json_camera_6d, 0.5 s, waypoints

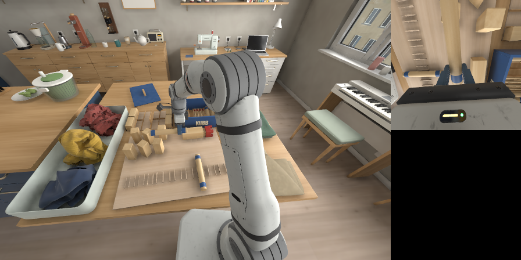R -87 0 747, -6 73 68, -17 -67 72, 29. Base. Head 3 46. Camera 1542, 0 -70 -72
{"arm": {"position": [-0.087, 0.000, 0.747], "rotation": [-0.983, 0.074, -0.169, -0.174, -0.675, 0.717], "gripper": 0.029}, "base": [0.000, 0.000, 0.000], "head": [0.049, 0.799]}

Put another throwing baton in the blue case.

{"arm": {"position": [-0.078, -0.053, 0.799], "rotation": [-0.883, -0.374, 0.283, 0.458, -0.553, 0.696], "gripper": 0.000}, "base": [0.000, 0.000, 0.000], "head": [0.048, 0.799]}
